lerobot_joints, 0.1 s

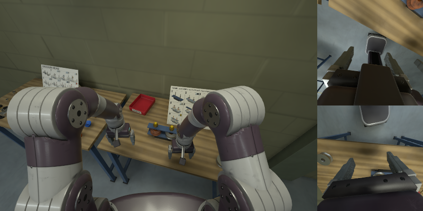R joints -15 11 25 123 0 21 15, 330 -113 175, 0 0 -100, 0 100 0, 94. L joints -3 9 17 118 0 37 3, 373 176 241, 0 0 -100, 0 -100 0, 94. Torso joints 802. Base. Camera 22 0 832, 72 -1 -69, -1 -100 0
{"right_j1.pos": -15.5, "right_j2.pos": 11.3, "right_j3.pos": 24.7, "right_j4.pos": 123.3, "right_j5.pos": 0.1, "right_j6.pos": 20.7, "right_j7.pos": 15.4, "right_grip.pos": 100, "left_j1.pos": -2.6, "left_j2.pos": 8.8, "left_j3.pos": 16.7, "left_j4.pos": 117.6, "left_j5.pos": 0.0, "left_j6.pos": 36.9, "left_j7.pos": 2.5, "left_grip.pos": 100, "t1.pos": 802.0, "forward.pos": 0.0, "left.pos": 0.0, "turn_left.pos": 0.0}

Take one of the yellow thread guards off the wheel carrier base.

{"right_j1.pos": -15.4, "right_j2.pos": 11.2, "right_j3.pos": 24.7, "right_j4.pos": 123.4, "right_j5.pos": 0.1, "right_j6.pos": 20.7, "right_j7.pos": 15.4, "right_grip.pos": 100, "left_j1.pos": -2.6, "left_j2.pos": 8.7, "left_j3.pos": 16.7, "left_j4.pos": 117.7, "left_j5.pos": 0.0, "left_j6.pos": 36.9, "left_j7.pos": 2.6, "left_grip.pos": 100, "t1.pos": 802.0, "forward.pos": 36.4, "left.pos": 46.2, "turn_left.pos": -4.7}
